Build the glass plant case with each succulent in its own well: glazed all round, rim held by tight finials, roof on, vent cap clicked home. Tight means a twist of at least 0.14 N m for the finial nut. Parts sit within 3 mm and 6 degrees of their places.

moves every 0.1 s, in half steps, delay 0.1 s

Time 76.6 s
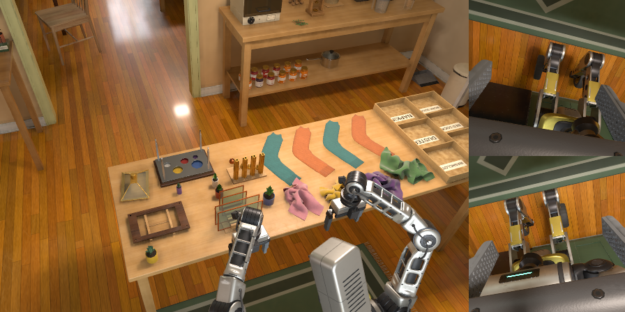C544 R604784460500600500594500535110e663764435 L522800436500600500594500535110e504769370

hold
R500498500 L500498500
R500490500e500490500 L500490500e500490500
R500482500e500480500 L500480500e500480500
R500472500e502470501 L500472500e500470500
R500464500e500462500 L500464500e500462500
R500454500e500458500 L500456500e500456500
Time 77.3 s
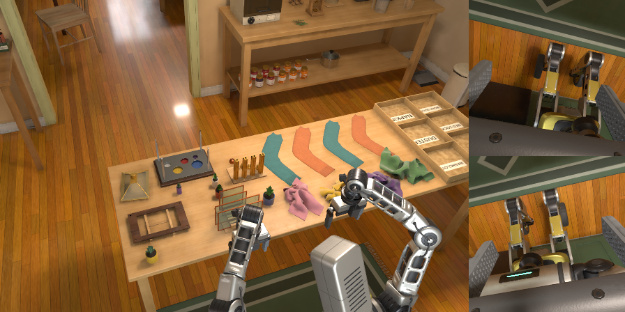C544 R604780460500600500594500535110e663760435 L521796436500600500594500535110e504765370

R500448500e496456499 L500448500e503454502
R500448500e494454495 L500446500e503456502
R500454500e497456498 L500454500e502456501
R500458500e502458501 L500460500e500458500
R500458500e502458501 L500458500e500458500
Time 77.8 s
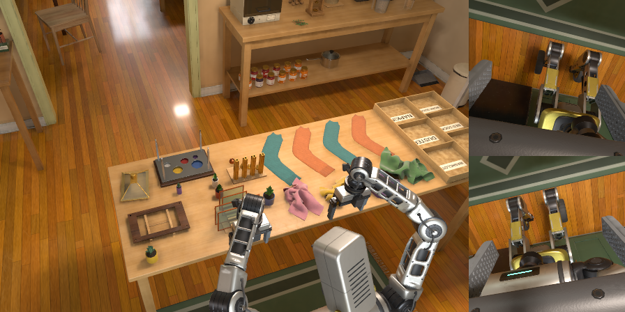C544 R604767460500600500594500535110e662748435 L521783436500600500594500535110e504753370

R500458500e500456500 L500456500e500458500
R500456500e498456496 L500456500e500458500
R500458500e500458500 L500458500e500458500
R500458500e500456500 L500458500e500458500
R500460500e502458501 L500460500e500458500
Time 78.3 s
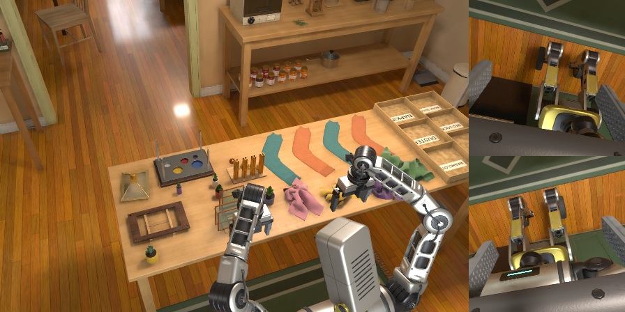C544 R604756460500600500594500535110e662737435 L522772436500600500594500535110e504742371

R500456500e500456497 L500458500e500458500
R500458500e502458501 L500458500e500458500
R500458500e500458500 L500456500e500458500
R500460500e502460504 L500460500e500458500
R500458500e500458503 L500460500e500458500
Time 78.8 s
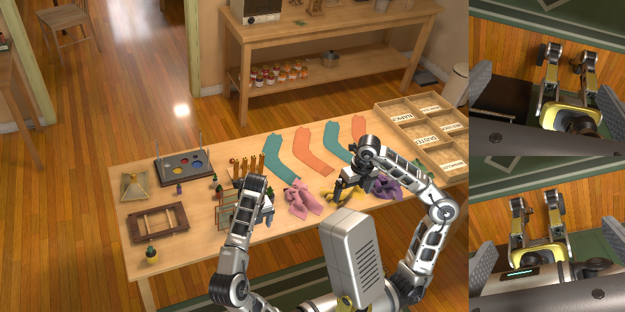C544 R604745460500600500594500535110e662725435 L522760436500600500594500535110e504731371

R500460500e502458501 L500460500e500458500
R500456500e498456496 L500456500e500458500
R500458500e500458500 L500458500e500458500
R500458500e502458501 L500458500e500458500
R500458500e502458501 L500458500e500458500
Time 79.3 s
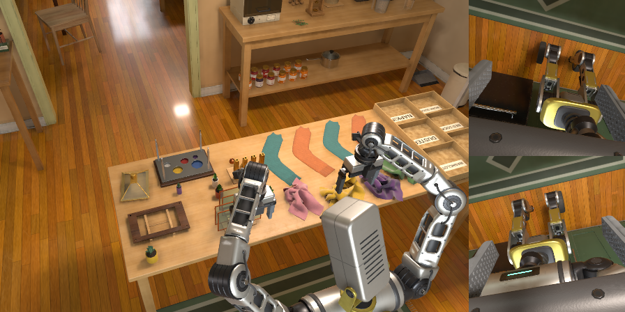C544 R604733460500600500594500535110e662714435 L522749436500600500594500535110e504719371

R500456500e500456500 L500456500e500456500
R500458500e500458503 L500458500e500456500
R500464500e503460502 L500464500e498458499
R502472501e506462502 L500472500e495462496
R500480500e504472501 L500480500e497474498
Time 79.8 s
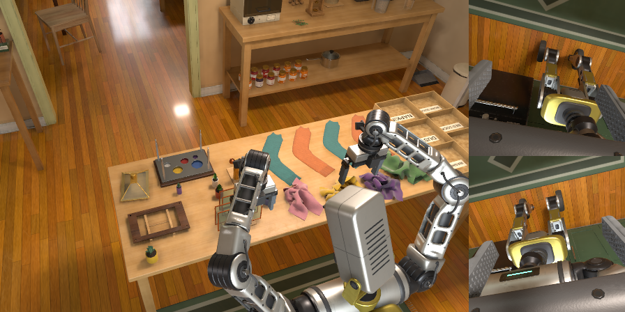C544 R604722460500600500594500535110e662703435 L522738436500600500594500535110e504708370

R500490500 L500490500
hold
hold
hold
hold
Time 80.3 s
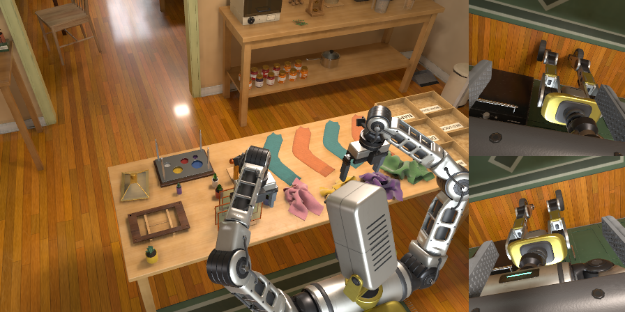C544 R604720460500600500594500535110e663700436 L522736436500600500594500535110e504705370

L496498499
L485496496503498500500
L466494491507494501500
L445492483510490503500e484510462
L424490474515488504500e481514450
L407492466518486504500e475524438
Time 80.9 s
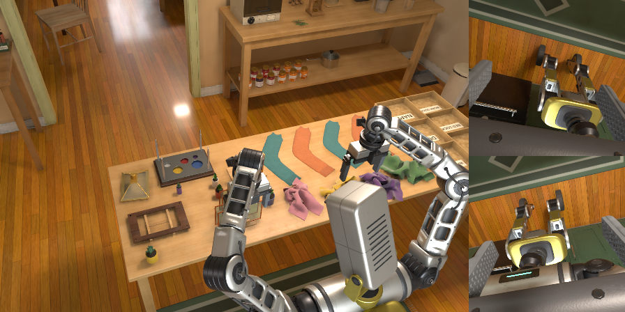C544 R604720460500600500594500535110e663699436 L515735434499600505592499539110e501706366

L394500458518484504500e469536433
L382508449519484502500e464548429
L379520444519486502500e461560427
L379538441517488501500e460572431
L383556445516490499500e458584440
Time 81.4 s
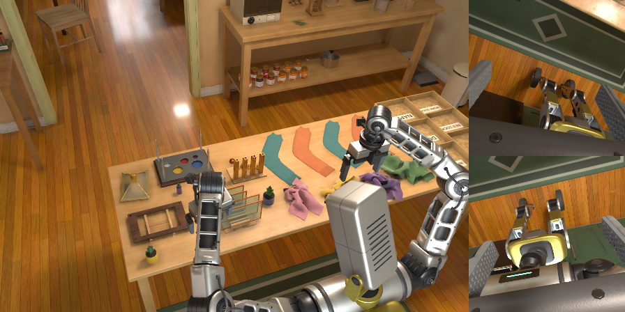C544 R604720460500600500594500535110e663699436 L487736422496598521586493550110e493717348

L393572455514494498500e457594451
L408586472511500499500e457600467
L425596490508508499500e460602487
L443600511507514501500e463602502
L463598532506518502500e467598517
